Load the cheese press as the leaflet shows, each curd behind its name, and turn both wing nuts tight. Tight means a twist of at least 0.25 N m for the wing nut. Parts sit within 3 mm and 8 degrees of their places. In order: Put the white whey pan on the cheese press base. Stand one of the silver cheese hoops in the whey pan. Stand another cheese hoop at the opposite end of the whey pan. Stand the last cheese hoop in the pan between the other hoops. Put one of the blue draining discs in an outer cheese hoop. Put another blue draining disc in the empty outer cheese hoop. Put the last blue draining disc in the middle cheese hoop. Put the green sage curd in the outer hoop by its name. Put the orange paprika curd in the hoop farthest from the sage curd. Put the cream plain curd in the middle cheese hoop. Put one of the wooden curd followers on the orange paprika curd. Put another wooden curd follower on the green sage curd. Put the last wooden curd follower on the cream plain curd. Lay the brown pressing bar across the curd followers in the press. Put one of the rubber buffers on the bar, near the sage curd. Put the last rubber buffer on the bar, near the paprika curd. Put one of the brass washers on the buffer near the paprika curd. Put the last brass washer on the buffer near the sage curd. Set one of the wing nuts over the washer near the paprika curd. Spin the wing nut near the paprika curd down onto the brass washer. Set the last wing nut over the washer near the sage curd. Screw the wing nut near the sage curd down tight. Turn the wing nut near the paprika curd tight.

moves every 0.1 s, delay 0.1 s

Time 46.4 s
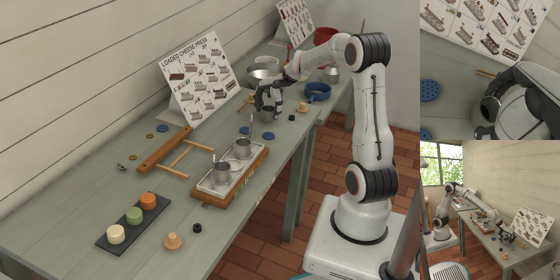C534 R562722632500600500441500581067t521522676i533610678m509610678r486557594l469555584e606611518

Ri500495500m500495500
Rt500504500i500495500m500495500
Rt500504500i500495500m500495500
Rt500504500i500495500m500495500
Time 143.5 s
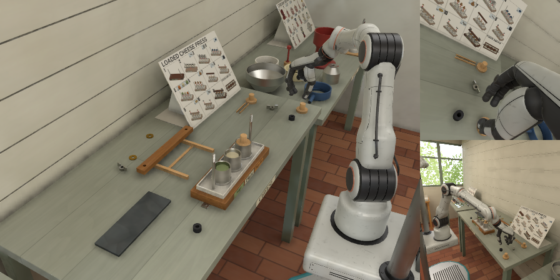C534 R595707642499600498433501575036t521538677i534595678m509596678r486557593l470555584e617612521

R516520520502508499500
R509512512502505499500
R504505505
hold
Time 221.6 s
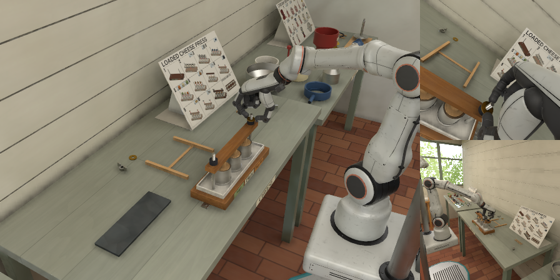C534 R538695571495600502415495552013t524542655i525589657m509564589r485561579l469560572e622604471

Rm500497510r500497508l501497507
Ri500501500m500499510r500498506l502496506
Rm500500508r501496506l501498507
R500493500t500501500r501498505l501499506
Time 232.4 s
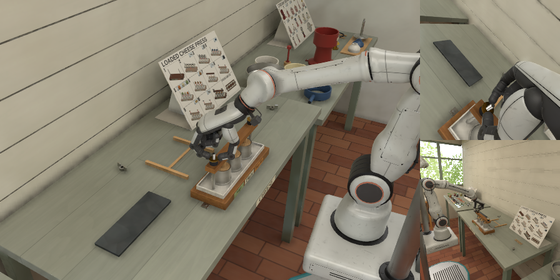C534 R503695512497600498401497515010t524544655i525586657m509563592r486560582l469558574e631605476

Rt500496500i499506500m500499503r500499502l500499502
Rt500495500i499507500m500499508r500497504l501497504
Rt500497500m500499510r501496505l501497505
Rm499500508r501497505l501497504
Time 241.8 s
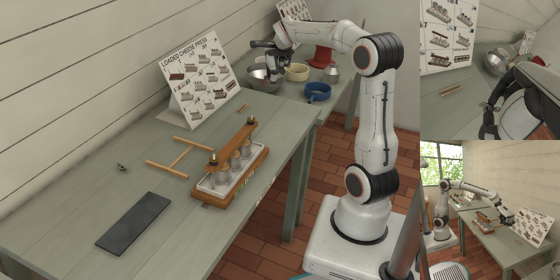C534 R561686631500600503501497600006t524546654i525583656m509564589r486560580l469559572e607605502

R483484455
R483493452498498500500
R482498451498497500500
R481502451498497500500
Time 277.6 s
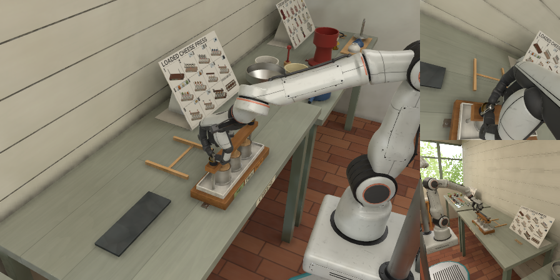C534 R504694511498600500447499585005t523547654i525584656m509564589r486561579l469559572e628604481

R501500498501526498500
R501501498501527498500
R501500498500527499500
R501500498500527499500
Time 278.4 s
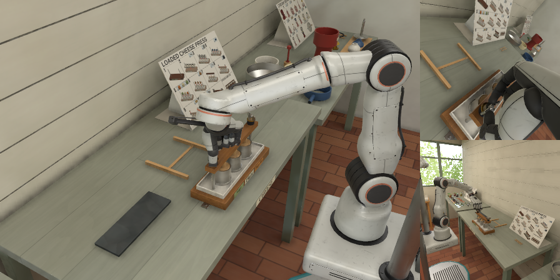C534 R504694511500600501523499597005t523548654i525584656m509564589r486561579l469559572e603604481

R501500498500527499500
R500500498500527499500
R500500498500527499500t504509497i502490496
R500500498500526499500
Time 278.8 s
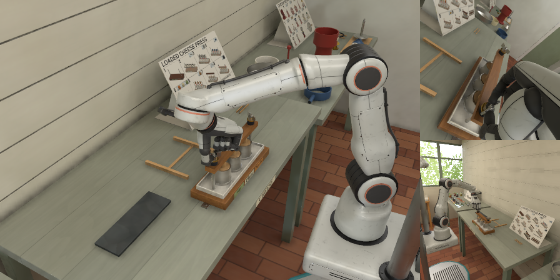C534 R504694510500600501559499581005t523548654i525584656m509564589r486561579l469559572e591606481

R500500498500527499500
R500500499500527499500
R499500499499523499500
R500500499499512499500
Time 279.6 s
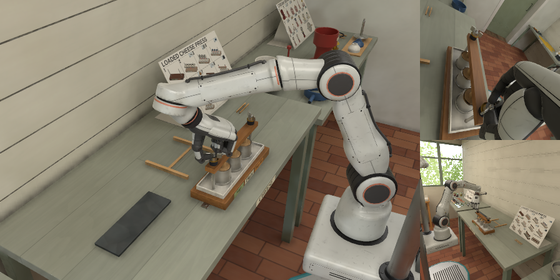C534 R504694510501600501588498547005t524548654i526584657m509564589r486561579l469559572e577611484

R501499500500500500500
hold
hold
hold
R501499500500500500500
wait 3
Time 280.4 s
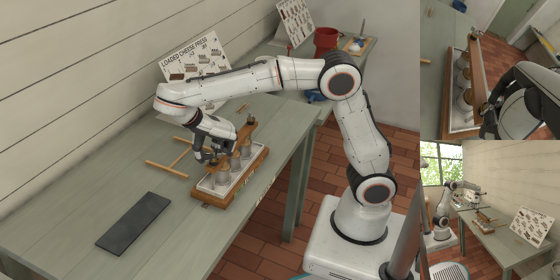C534 R504694510501600501588499547006t523547654i526585657m509564589r486561579l469559572e578611484

Rt503507497i501492496
Rt501503499i500497499
Rt500499500i500501500
Rt500499500i500501500
Rt501498500i500502500
Rt501498500i500502500
Rt501494501i500506500m500499502r500499501l500499501
Rt500489500i498512499m500499508r500498506l501498505
Rt500489501i498512499m500499508r500498505l500498504
Rt500496500i498505500m500500509r500498509l501498508
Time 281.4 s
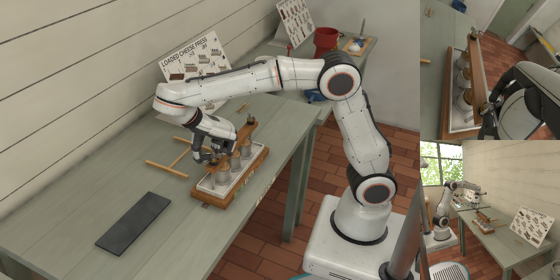C534 R504694510501600501588498547017t524540655i525593657m509563592r486560582l469558574e578611484

R501499501500499500500t500501500i499499500m500499508l500499505
R501494501499494500500i500497500m500499507r500499506l501500504
R500489501499487500500l501500502
R500485501500484500500r500500503l501500502
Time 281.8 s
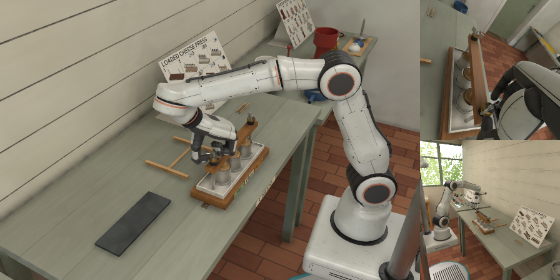C534 R504694510502600501587498548022t524536655i524597656m509562603r486557590l469556581e578611484

R499486502500482500500l500500502
R500491502500471500500l500499502
R501496501500458500500
R502498500499451501500
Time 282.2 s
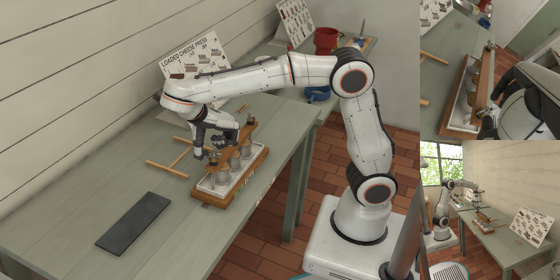C534 R503688511502600500566499575021t524537655i524596656m509561605r486557593l469556584e586608482

R502498500499450501500
R502499500499450501500
R502499500499451502500
R502499500499450502500
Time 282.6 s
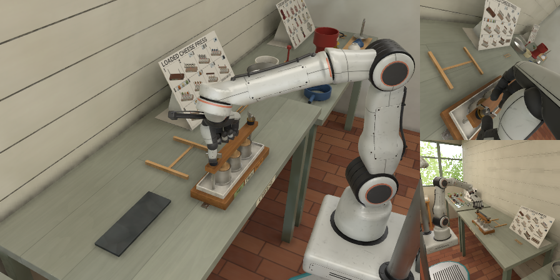C534 R503688511503600500498500600021t524537655i524596656m509562605r486557594l469555585e608603482

R502498500499452502500
R501498500499459502500
R501498500499467502500
R501499500498471502500
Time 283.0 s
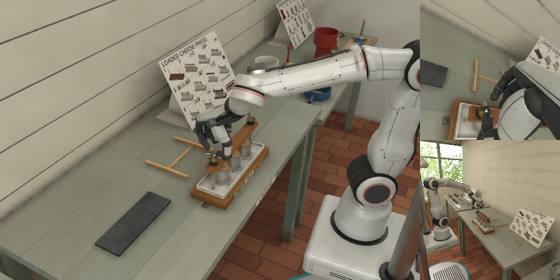C534 R503688511504600501434502575021t524537655i524596656m509562605r486557594l469555585e628604481

R501499501498473502500
R501499502499476502500
R500499501499477502500
R500499501498478501500
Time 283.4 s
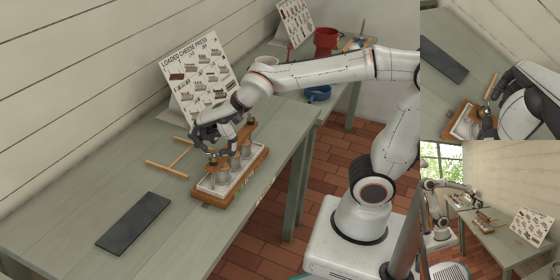C534 R503688510503600501411503546021t524537655i524596656m509562605r486557594l469555585e633605478

R500499501498478501500
R500499501498477501500
R500499501499477501500
R501500501499477501500
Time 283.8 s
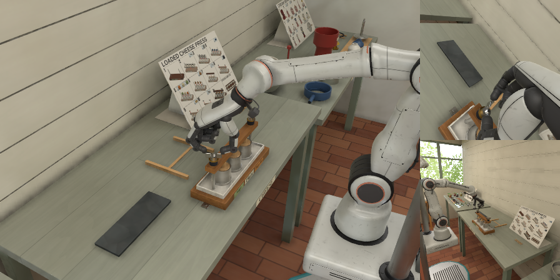C534 R503688510502600501400502508021t524537655i524596656m509562605r486557594l469555585e630604477

R501499501498477500500
R500499501498474500500
R499500500498470500500
R500500500498468500500
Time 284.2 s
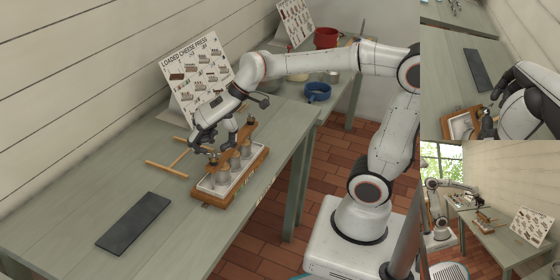C534 R503688511502600502404502472021t524537655i524596656m509562605r486557594l469555585e623603478

R500500501498465499500
R500499501498462499500
R499502501497467499500
R499507502497483500500
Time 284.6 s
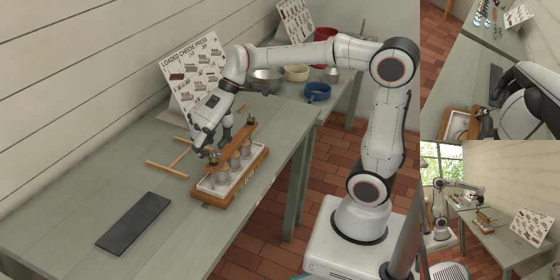C534 R503688511501600502427502432021t524537655i524596656m509562605r486557594l469555585e609603486

R499511502497496500500
R501511501
R501511501
R501509500
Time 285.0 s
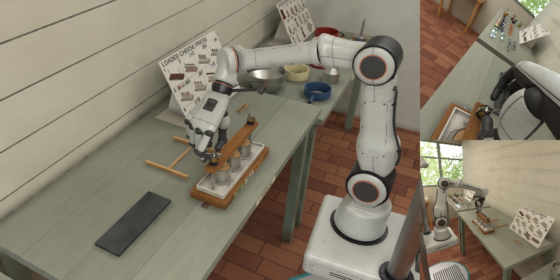C534 R502692511500600499444499417021t524537655i524596656m509562605r486557594l469555585e603604490

R501506500
hold
hold
hold
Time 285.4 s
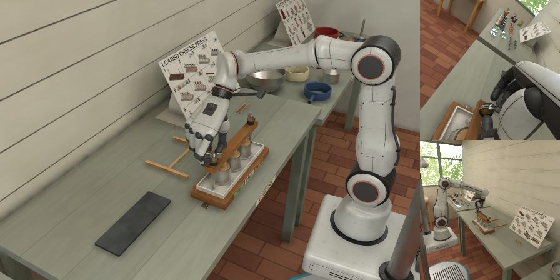C534 R502695511500600499443499418021t524537655i524596656m509562605r486557594l469555585e602604490

R500499500500505500500t501505500i501495500
R500499500500511500500
R501498500500513501500i501495500
R501499500500513501500t500502500i500495500
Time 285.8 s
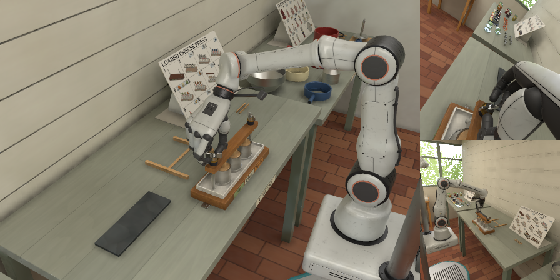C534 R502695511500600498435499424015t524541655i525592656m509562605r486557594l469555585e604604489

R501499501500517500500
R502500501500522500500t500502500i500495500
R502499500501525501500t500503500i501495500
R502499500501526501500t500503500i501495500
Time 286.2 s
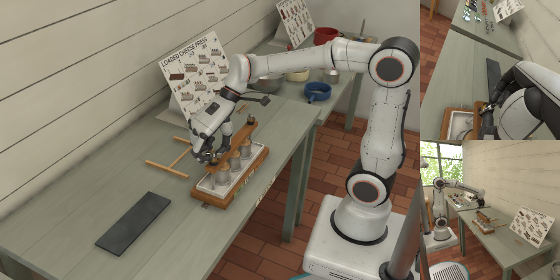C534 R502695512500600498416499445010t524543654i525587657m509561605r486557594l469555585e611603485

R502499500501525501500t500499500i500499500
R502500500501525501500t501503498i500496497m500500498r500500498l501501498
R502500500501526500500t502509496i501490495m500500495r500500496l501501496
R503500500501526500500t503512496i502488495r500500496
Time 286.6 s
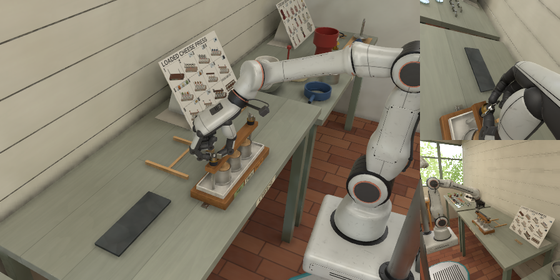C534 R502695512499600499402499480009t522544654i525585656m509562604r486557592l470556583e622603479

R503499500501523500500m500500495r500500496l501501496
R502499500501522500500t504511496m500500496r500500496l501501497
R502500501501521500500i501490496m500500496r500500496l501501497
R502500501501521500500t508511496m500500496r500501496l500501497
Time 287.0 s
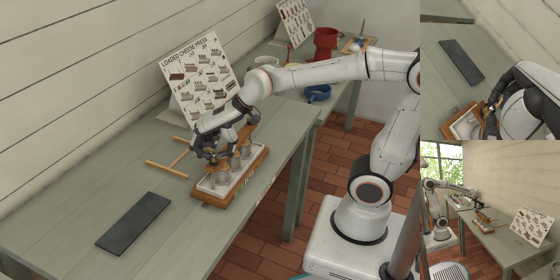C534 R503695511500600499401500514006t517545654i526583656m509562597r486557587l470557578e629604476

R501499501500499500500i501489496m500500496r500501496l500501497
Rm500500496r500501496l500501497
R501500502t511512496m500501496r499501496l500501497
hold
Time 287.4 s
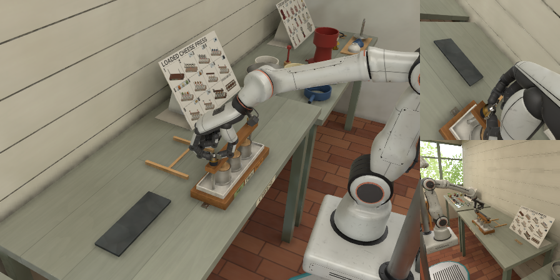C534 R503695511500600499401500515006t516545654i526582656m509562592r486558582l470558574e630604477

Ri501489495m500502498r499502498l500501498
hold
Rt509509497i501494497m500500502r500501501l501499501
Rt507501499i499504499m500499508r500499505l501499502
Rt506494501i498512500m500498514r500497511l501497507
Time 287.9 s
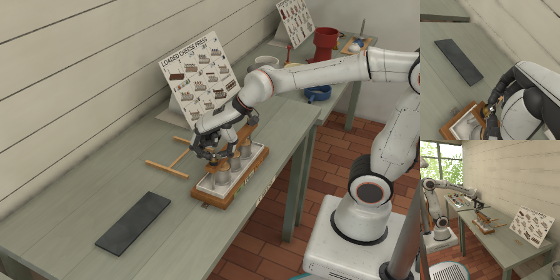C534 R503695511499600499401500515007t516545654i526583656m509563591r486560581l469559573e630604477

Rt505491502i497513501m500499512r500498507l501497510
Rt507490503i497514502m500500507
R501499501500501500500t508492503i497511502r500500503l500499505
Rt510495501i498509501l500500502
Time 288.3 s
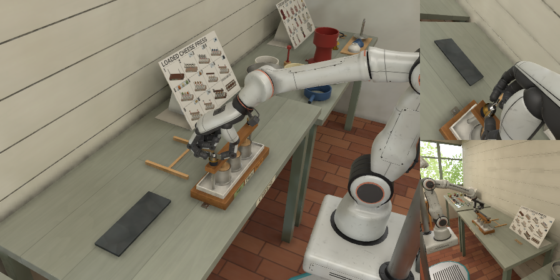C534 R503695511500600499401500516021t518536656i524596656m509562605r486557589l470555583e630604476

Rt509498499r500500503
R500495500500496500500t505505498i499503500r500500502
R500488500500491500500t500510498i500498500m500500499r500500501l501500499
R499482501500492500500t498513497i501494499m500500496r500501497l501501497
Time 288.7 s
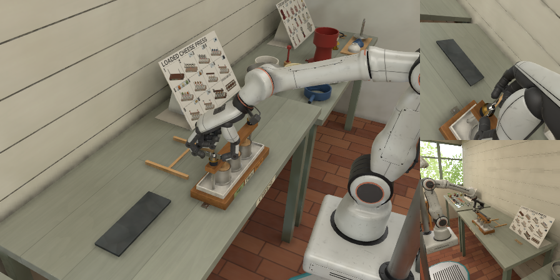C534 R503693511500600499401500511028t528533656i523603657m509562605r486557593l470555585e630604476

R499479501t498516496i501490498m500500495r500500496l501501496
R498483501t500519493i502488496m500500495r500500496l501501496
R499492500t500512495i501492497m500500496r500500496l501501496
R500499500t499488503i499504502m500500506r500500503l500500503
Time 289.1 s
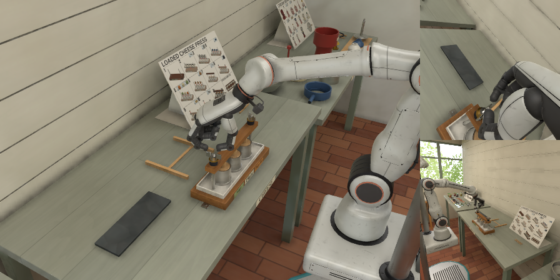C534 R503687511499600499400499506008t525548652i525592654m509562600r486557589l470556581e631605476

Rr500500503l500499502
Rt499488503m500499505l500499502
Rm500500501r500500503l500500502
R503498504
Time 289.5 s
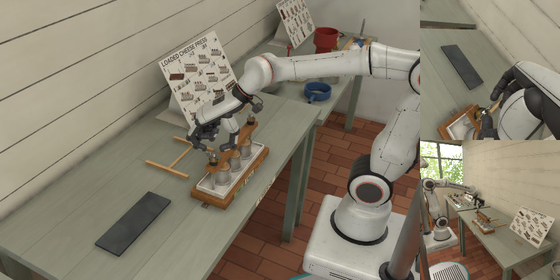C534 R503687511500600499400500506020t524537655i524596656m509561605r486557591l470556582e630604476

R508493513500501501500l500500502
R513487523500502501500
R519482532500502500500
R522481539500502500500
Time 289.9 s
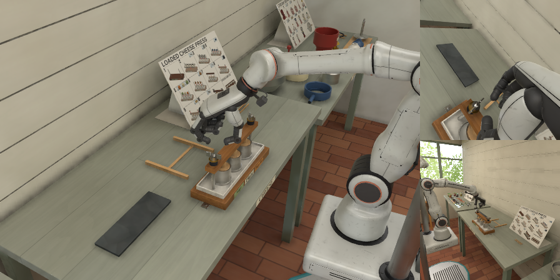C534 R506684516499600499400499508021t524536654i524596656m509562605r486557594l470556584e632605474

R524484543500503500500
R525489544501503499500
R526493545501503499500
R526499546501503499500
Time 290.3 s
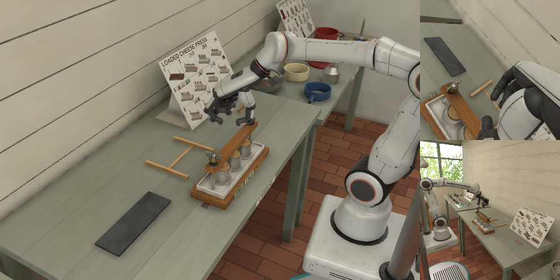C534 R517677536498600499401498512021t524536655i524596656m509562605r486557594l470556584e630605470

R526505546501503499500
R526510546501503499500
R525516544
R523521540501502499500
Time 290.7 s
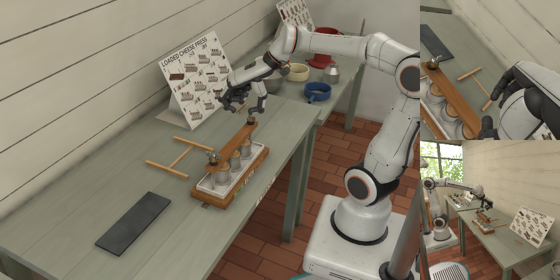C534 R528679556497600499401498516021t524536655i524596656m509562605r486557594l470556584e623604471

R520526536501503499500
R516528529501503499500
R510527516
R504522505
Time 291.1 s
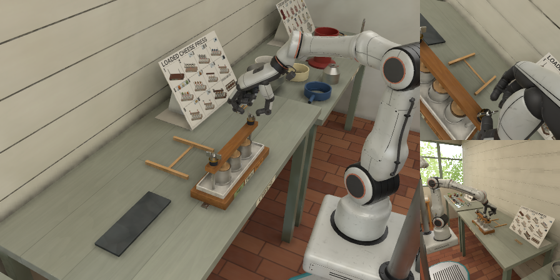C534 R536691570498600499402498519021t524536655i524596656m509562605r486557594l470556584e617603479

R501512500
hold
hold
hold
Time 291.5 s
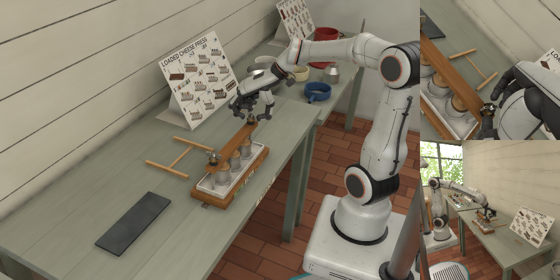C534 R537695570498600500402498519021t524536655i524596656m509562605r486557594l470556584e616603480

hold
hold
hold
R499499500
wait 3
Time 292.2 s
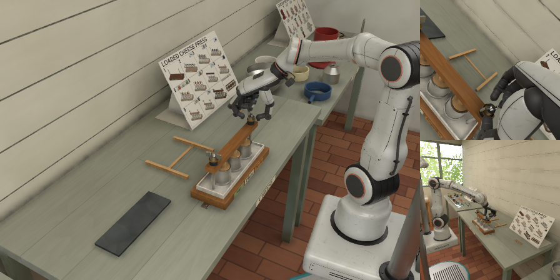C534 R536695570499600500402499519021t524536655i524596656m509562605r486557594l470556584e616603480

R502499500500505501500t501505500i501495500
R503497501500511501500t501506500
R502497501500513500500i501495500
R501498500500513499500i500495500
